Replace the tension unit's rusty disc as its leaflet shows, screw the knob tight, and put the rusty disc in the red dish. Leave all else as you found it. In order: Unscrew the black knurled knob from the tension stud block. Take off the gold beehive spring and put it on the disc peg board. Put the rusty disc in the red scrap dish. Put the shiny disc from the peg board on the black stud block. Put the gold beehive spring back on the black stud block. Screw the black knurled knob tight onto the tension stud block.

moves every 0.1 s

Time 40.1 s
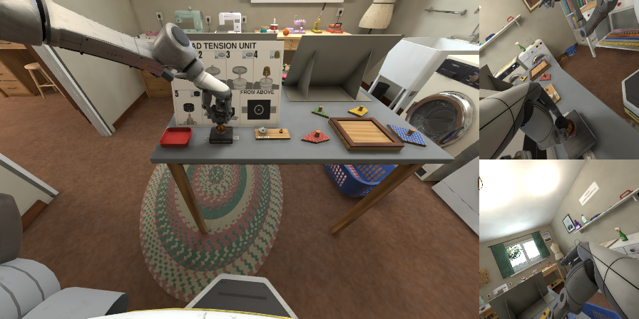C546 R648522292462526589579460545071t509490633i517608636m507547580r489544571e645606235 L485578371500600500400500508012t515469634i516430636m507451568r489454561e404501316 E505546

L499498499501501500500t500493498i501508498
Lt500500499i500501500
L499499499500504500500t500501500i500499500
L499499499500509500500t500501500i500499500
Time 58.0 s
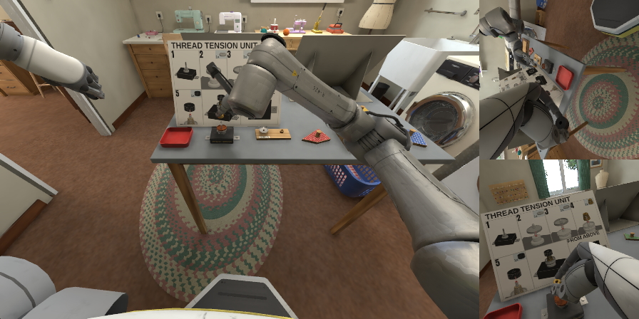C546 R487569370438571534548500588001t517539634i517565635m507548570r489545561e586566328 L396553363474571566405468496013t515470634i516431635m507451569r489454561e356520254 E505546

R509486496500501500500t501512496m500501498r500501499e507478500 Lt498492498
R521496490500503500500t501512496r500502499 Lt498492498
R532506484500505500500t501512496m500501499 Lt498492498
R539512481500506500500t501512496e533497489 Lt498492498
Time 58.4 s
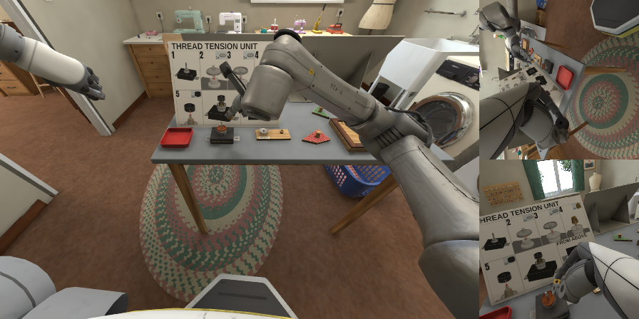C546 R497569366440571538553500585001t517539634i517565635m507549568r489547560e594562327 L396553363474571566405468496013t515470634i516431635m507451569r489454561e356520254 E505546

R540515481500506500500t501512496e535493486 Lt498492498
R538520481499506500500t501512496 Lt498492498
R532526484499505500500t501512496 Lt498492498
R519533491t501512496 Lt498492498
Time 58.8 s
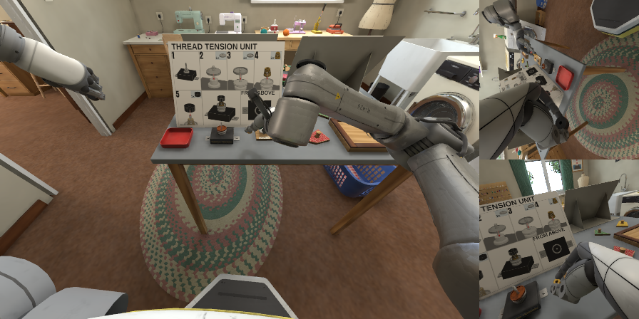C546 R512580359443570542559500580001t517539634i517565635m507549568r489547560e608563321 L396553363474571566405468496013t515470634i516431635m507451569r489454561e356520254 E505546

R507533496t501512496 Lt498492498
R502527498t501512496 Lt498492498
R501519498t501512496 Lt498492498
R501513499t500512496 Lt498492498
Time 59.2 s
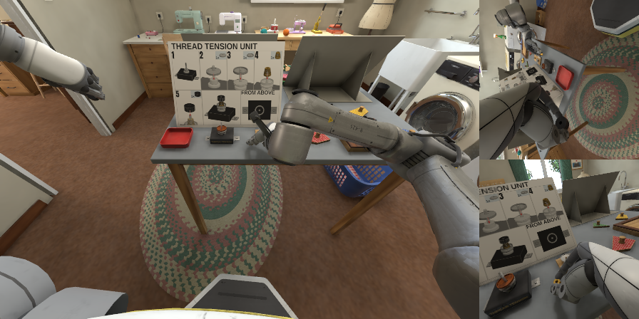C546 R513591359443571542559500580001t517539634i517565635m507549568r489547560e611570318 L396553363474571566405468496013t515470634i516431635m507451569r489454561e356520254 E505546

R501509499t500512496 Lt498492498
R501507499t500512496 Lt498492498
R501505499t500512496 Lt498492498
R501502499t500512496 Lt498492498
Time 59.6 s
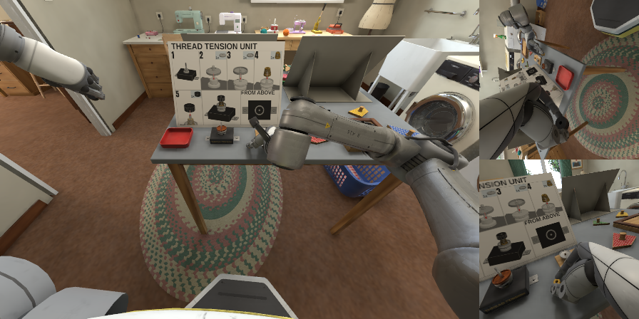C546 R513594359443571542559500580001t517539634i517565635m507549568r489547560e611572317 L396553363474571566405468496013t515470634i516431635m507451569r489454561e356520254 E505546

Rt500512496 Lt498492498
Rt500512496 Lt498492498
Rt500512496 Lt498492498
Rt500507498i501493498 Lt498492498
Rt500501500i500499500 Lt498492498
